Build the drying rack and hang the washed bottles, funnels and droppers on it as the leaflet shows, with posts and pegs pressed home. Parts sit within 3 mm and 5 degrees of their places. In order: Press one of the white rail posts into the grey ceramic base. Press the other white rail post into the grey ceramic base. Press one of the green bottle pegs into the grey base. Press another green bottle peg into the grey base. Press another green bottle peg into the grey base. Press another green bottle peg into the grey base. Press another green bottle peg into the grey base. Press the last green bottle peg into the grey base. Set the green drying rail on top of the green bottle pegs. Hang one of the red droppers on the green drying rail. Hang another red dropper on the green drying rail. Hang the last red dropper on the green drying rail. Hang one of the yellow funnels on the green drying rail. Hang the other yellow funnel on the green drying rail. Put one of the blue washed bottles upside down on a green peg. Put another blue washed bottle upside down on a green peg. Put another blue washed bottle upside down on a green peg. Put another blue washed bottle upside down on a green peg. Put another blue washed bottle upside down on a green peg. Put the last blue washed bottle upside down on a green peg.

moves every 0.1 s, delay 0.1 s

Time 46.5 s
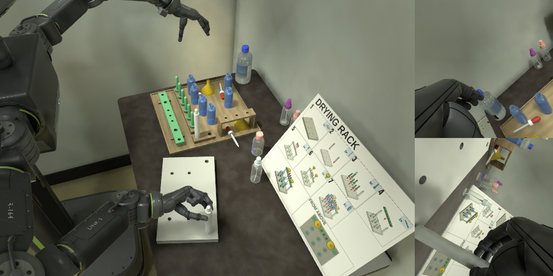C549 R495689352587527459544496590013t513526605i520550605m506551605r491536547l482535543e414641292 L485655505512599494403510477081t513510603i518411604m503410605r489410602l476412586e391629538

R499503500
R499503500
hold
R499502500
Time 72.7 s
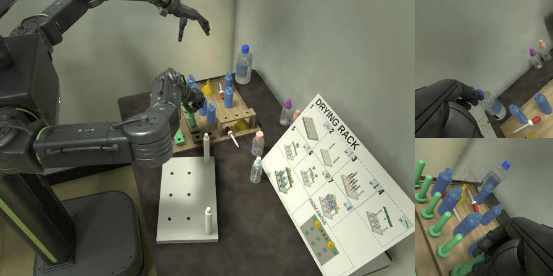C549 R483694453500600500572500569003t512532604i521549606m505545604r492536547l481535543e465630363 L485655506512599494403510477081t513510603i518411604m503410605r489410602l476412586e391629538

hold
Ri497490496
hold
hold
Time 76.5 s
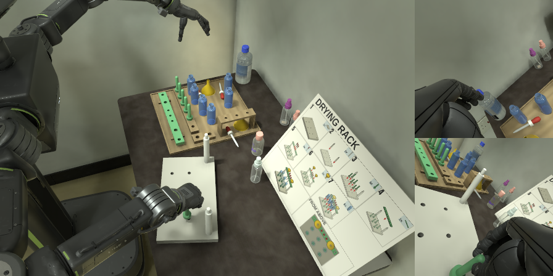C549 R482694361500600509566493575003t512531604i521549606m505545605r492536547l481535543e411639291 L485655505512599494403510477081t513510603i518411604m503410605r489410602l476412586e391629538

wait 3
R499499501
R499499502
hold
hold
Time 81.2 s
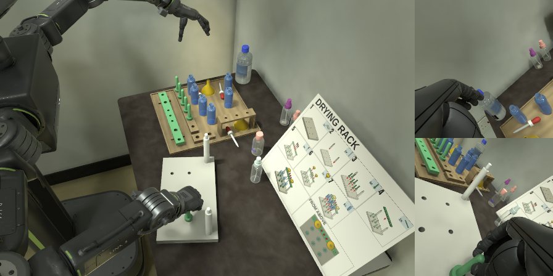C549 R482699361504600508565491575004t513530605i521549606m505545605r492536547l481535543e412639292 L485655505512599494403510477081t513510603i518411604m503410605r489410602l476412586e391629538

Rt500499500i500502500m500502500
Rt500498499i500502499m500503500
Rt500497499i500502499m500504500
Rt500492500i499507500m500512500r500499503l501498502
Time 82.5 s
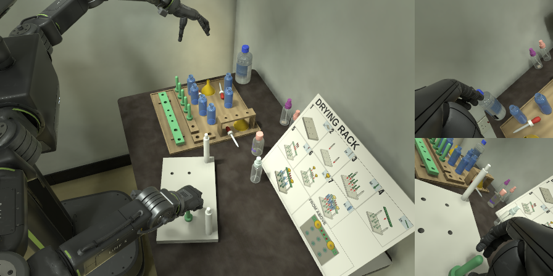C549 R482698361504600508565491575029t513519604i520560605m505560605r492534554l482533549e412639291 L485655505512599494403510477081t513510603i518411604m503410605r489410602l476412586e391629538

R497477507
R495480516
R492486529499501500500
R490491542
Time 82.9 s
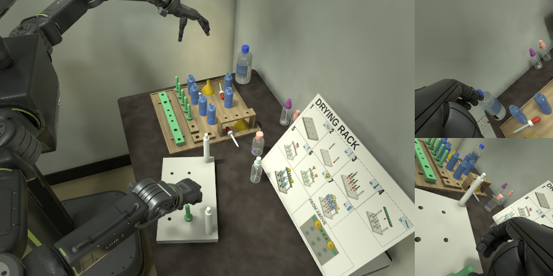C549 R481691363504600508566491575029t513519604i520560605m505560605r492533556l482533550e411639291 L485655505512599494403510477081t513510603i518411604m503410605r489410602l476412586e391629538

R488494550499502501500
R488495555499502501500e543485520 Le501500499
R487496557499502501500e547482525
R488497557
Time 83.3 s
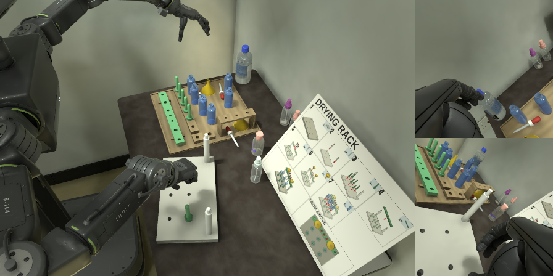C549 R478689379503600506567493574029t513519604i520560605m505560605r492533556l482533550e422636296 L485655505512599494403510477081t513510603i518411604m503410605r489410602l476412586e391629538

R489498557499501501500
R490498558499502501500
R491499559
R492499560499502500500e547490554
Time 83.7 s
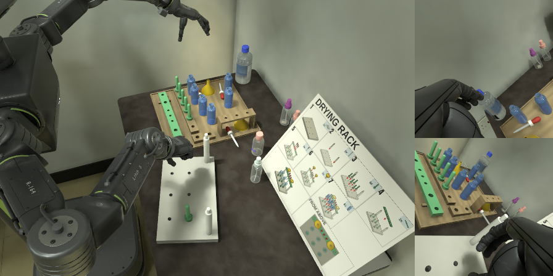C549 R475688398502600504568496573029t513519604i520560605m505560605r492533556l482533550e439630307 L485655505512599494403510477081t513510603i518411604m503410605r489410602l476412586e391629538

R494500559e542491557
R497501558499501500500e538493559
R499501557499501501500e532496560
R503501557e527498560
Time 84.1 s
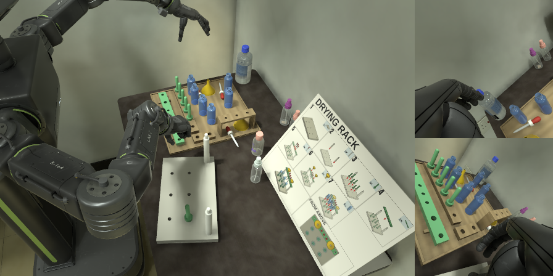C549 R473688418501600502570497572029t513519604i520560605m505560605r492533556l482533550e454627326 L485655505512599494403510477081t513510603i518411604m503410605r489410602l476412586e391630538

R505501557500501500500e522500560
R508501557500502500500e518501560
R509501557e513502560
R510502555499501500500
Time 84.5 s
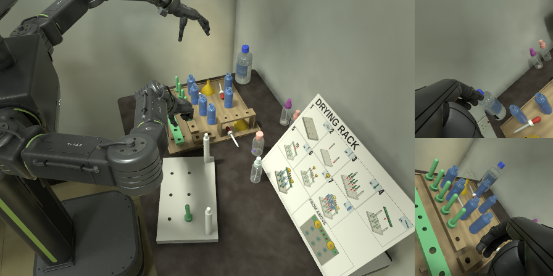C549 R475689437500600501571499571029t513519604i520560605m505560605r492533556l482533550e462626346 L485655506512599494403510477081t513510603i518411604m503410605r489410602l476412586e391629538

R510502550500501500500
R509502543500501500500
R507503532500501500500
R504505522
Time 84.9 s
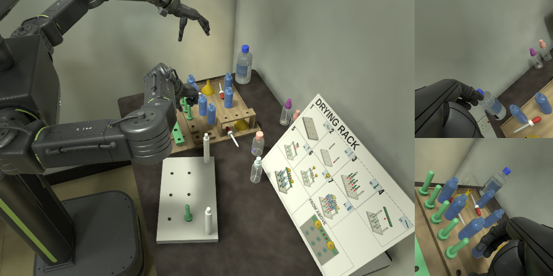C549 R478690455499600500572501570029t513519604i520560605m505560605r492533556l482533550e464628364 L485655506512599494403510477081t513510603i518411604m503410605r489410602l476412586e391630538

R503508514
R502511508
R501513505
R500514503
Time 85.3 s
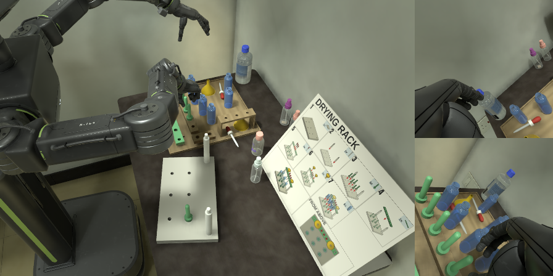C549 R479692462499600499572501569029t513519604i520560605m505560605r492533556l482533550e464630371 L485655506512599494403510477081t513510603i518411604m503410605r489410602l476412586e391630538

R500514503
R500513502e500506506
R500510501
hold
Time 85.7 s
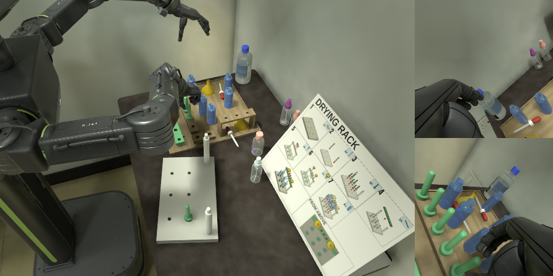C549 R479697463499600500572501569029t513519604i520560605m505560605r492533556l482533550e464633373 L485655506512599494403510477081t513510603i518411604m503410605r489410602l476412586e391630538

hold
hold
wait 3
R500499497
hold
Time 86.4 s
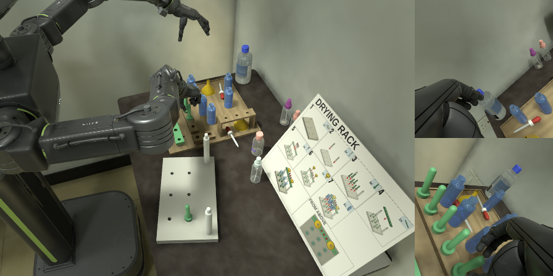C549 R480699463500600500572500569029t513519604i520560605m505560605r492533556l482533550e464633374 L485655506512599494403510477081t513510603i518411604m503410605r489410602l476412586e391629538

hold
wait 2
Rt500504500i500494500m500496500
hold
Rt500504500i500494499m500496500
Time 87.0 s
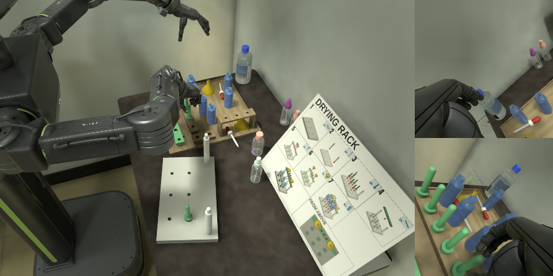C549 R480699463500600500572500569027t513520604i520558606m505559605r492533556l482533550e464633373 L485655506512599494403510477081t513510603i518411604m503410605r489410602l476412586e391629538

Rt500503500i500494499m500496500
Rt500503500i500495500m500496500
Rt500503500m500496500
Rt500503500i500496500m500496500
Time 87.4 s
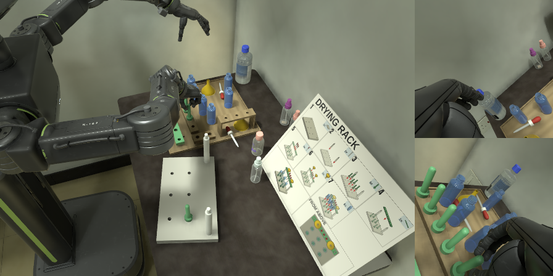C549 R480699463500600500572500569015t513524604i520550605m505554605r492533556l482533550e464633373 L485655506512599494403510477081t513510603i518411604m503410605r489410602l476412586e391629538

Rt500504500i500495500m500496500
Rt500504500i500495500m500496500
Rt500499500i499500500m500495500
Rm500495500
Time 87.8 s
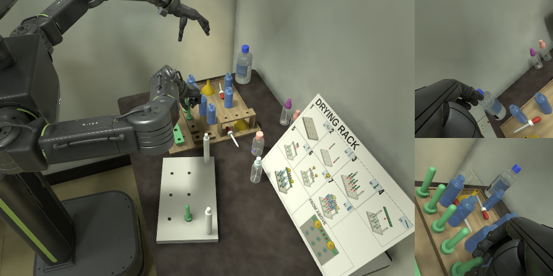C549 R480699463500600500572500569009t512527605i521547606m505549605r492533556l482533550e464633373 L485655506512599494403510477081t513510603i518411604m503410605r489410602l476412586e391629538

Rm500495500
Rt500504499i500497499m500500499
Rt501509498i500494498m500499498r500501498l500500498
Rt501509498r500500497
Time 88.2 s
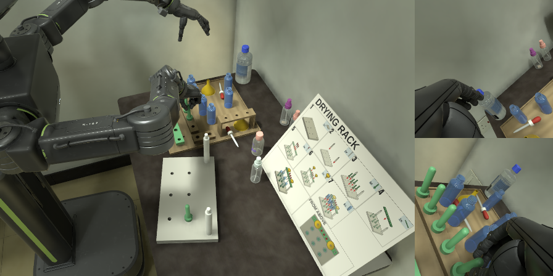C549 R480699463500600500572500569008t512526604i520548606m505544605r492533556l482533550e464633373 L485655506512599494403510477081t513510603i518411604m503410605r489410602l476412586e391629538

hold
Rt501508498i498494498r500500498l501500498
Rr500500498
R499499499t502508498m499498499r500500498l501500498
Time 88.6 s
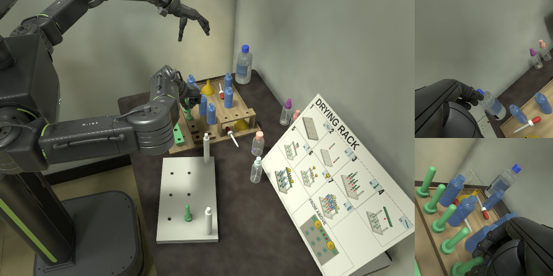C549 R480699463500600500572500569005t512528604i521547605m505544604r492534553l482533548e464633373 L485655506512599494403510477081t513510603i518411604m503410605r489410602l476412586e391629538

R499496499i498493498r500500498l500500498
R499493499r500500498l500500498
R499490499r500500498l500500498
R499488499t502509497r500501498l500501498
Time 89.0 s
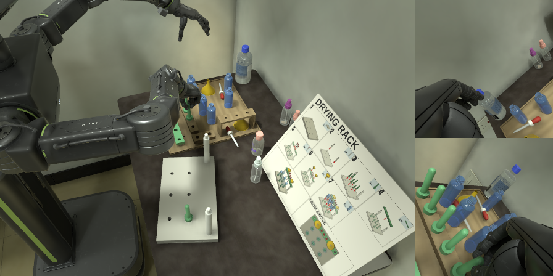C549 R480698463500600500572500569005t512528604i520547606m505544604r492533550l483533545e464633373 L485655506512599494403510477081t513510603i518411604m503410605r489410602l476412586e391629538

R498486497
R497484494i499492497
R496481489
R494480483r499501499l500501499
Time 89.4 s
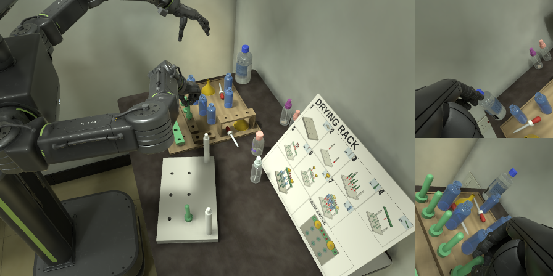C549 R479694462500600500572500569004t512529604i520547606m505544604r492534548l482534544e464631372 L485655506512599494403510477081t513510603i518411604m503410605r489410602l476412586e391629538

R491485472501499500500
R489491462e499491462
R487496452501498500500t503510497i497491496r500501499l500501500e497494453
R486498446501498500500i497490496m500498500e494496447
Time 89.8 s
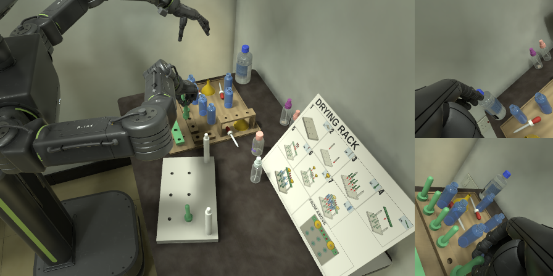C549 R477688455500600501572499570004t512529604i521547606m505543603r491535547l482535543e464627364 L485655506512599493403510477081t513510603i518411604m503410605r489410602l476412586e391629538

R484499443501498500500t504510497e491499442
R483499441501498500500e486501440
R485501440501498500500e481501439
R487502440502498500500
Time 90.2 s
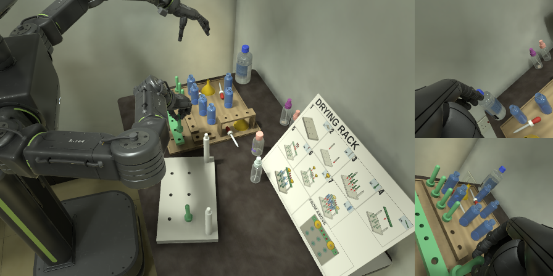C549 R472688437501600503570498571003t512529604i521547606m505543604r492536547l482535543e462626345 L485655506512599493403510477081t513510603i518411604m503410605r489410602l476412586e391629538

R490502439502498500500
R492501439501498500500
R494502439501498500500
R496502440501498500500e453508442
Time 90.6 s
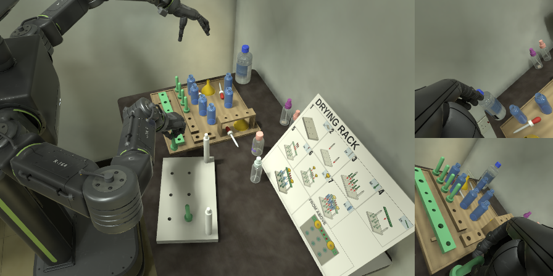C549 R469688417502600505568495573003t512529604i521547606m505542604r492536547l482535543e452629323 L485655506512599494403510477081t513510603i518411604m503410605r489410602l476412586e391630538

R498502439501498500500e447509445
R499501439501498500500e442511449
R498502441501498500500i497489495
R498503444
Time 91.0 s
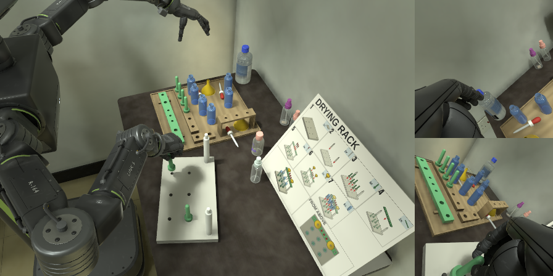C549 R468689396502600507567494574003t512529604i521547606m505542604r492536547l482535543e435632304 L485655505512599494403510477081t513510603i518411604m503410605r489410602l476412586e391629538

R499504447
R500504449500500500500
R500505451
R499505453
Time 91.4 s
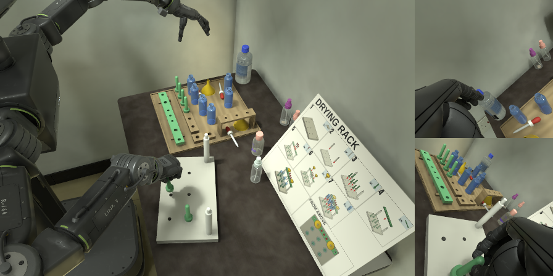C549 R468690378502600508566493575003t512529604i520546605m505542604r492536547l482535543e415638293 L485655505512599494403510477081t513510603i518411604m503410605r489410602l476412586e391629538

R499504459
R499503467e472512495
R499504478
R499506487
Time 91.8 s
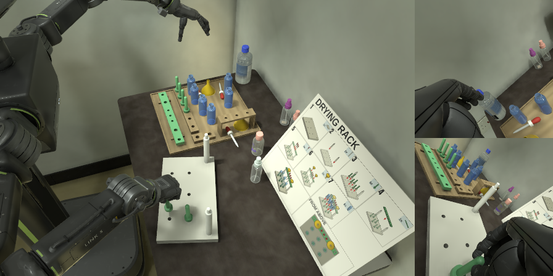C549 R468692364502600508566493575003t512529604i520546605m505542604r492536547l482535543e402642289 L485655505512599494403510477081t513510603i518411604m503410605r489410602l476412586e391629538

R500507494
R500507497
R499505499
hold
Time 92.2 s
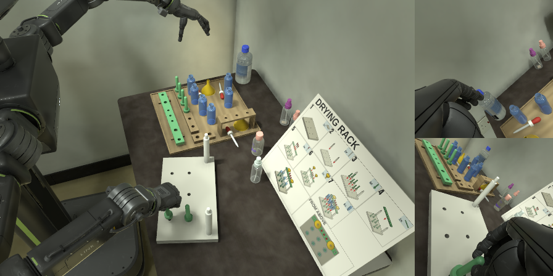C549 R468694361502600508566493575003t512529604i520546605m505542604r492536547l482535543e399644289 L485655505512599494403510477081t513510603i518411604m503410605r489410602l476412586e391630538

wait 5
R499500501
hold
hold
R499499501
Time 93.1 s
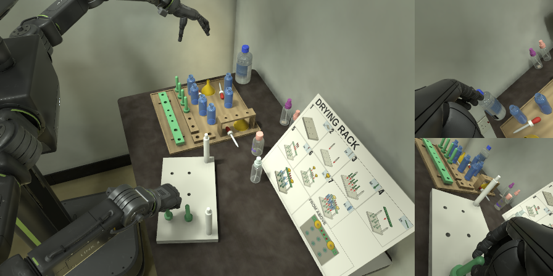C549 R468695361502600508566493575003t512529604i520546605m505542604r492536547l482535543e399643289 L485655505512599494403510477081t513510603i518411604m503410605r489410602l476412586e391630538

hold
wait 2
R500500502498500501500
R500500504497500501500
R500501504497500501500
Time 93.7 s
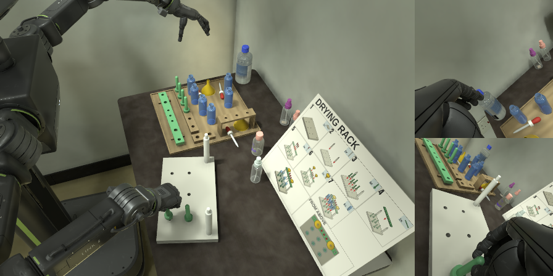C549 R468695361501600507566494575003t512529604i520546605m505542604r492536547l482535543e400643289 L485655505512599494403510477081t513510603i518411604m503410605r489410602l476412586e391630538

R500501502498500501500
hold
hold
R499501500
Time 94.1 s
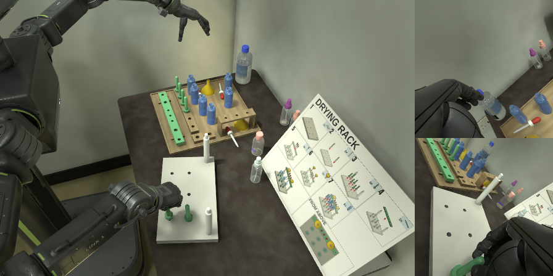C549 R469695362500600504566497575003t512529604i520546605m505542604r492536547l482535543e402643289 L485655505512599494403510477081t513510603i518411604m503410605r489410602l476412586e391630538

R499502500
R500502500
R500502500
hold
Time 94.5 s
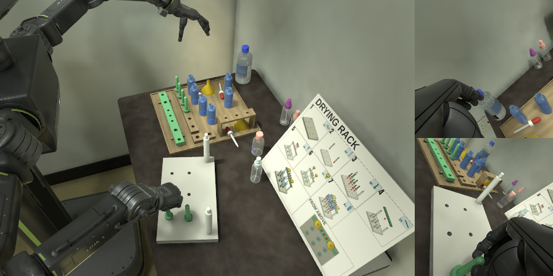C549 R469696362500600504566497575003t512529604i520546605m505542604r492536547l482535543e402642289 L485655505512599494403510477081t513510603i518411604m503410605r489410602l476412586e391630538

hold
R499500500
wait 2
R498502500
R498504500
R498506500
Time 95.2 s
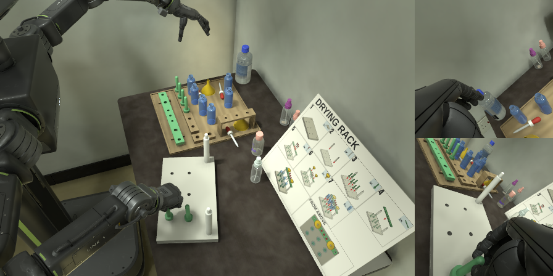C549 R469697362500600504566497575003t512529604i520546605m505542604r492536547l482535543e403642289 L485655505512599494403510477081t513510603i518411604m503410605r489410602l476412586e391630538

R499506500
R499507500
R499507500i498490496m501500500
R499507500
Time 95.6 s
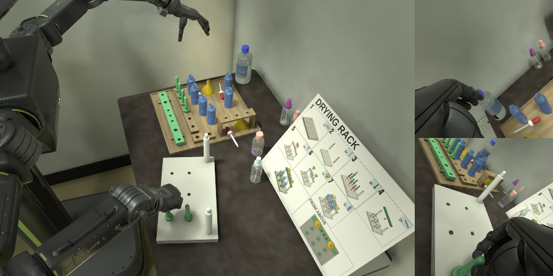C549 R469698362500600505566496575003t512529604i520546605m504542604r492536547l482535543e403642289 L484655505512599494403510477081t513510603i518411604m503410605r489410602l476412586e391630538

R499508500
R499508499
hold
R499505499
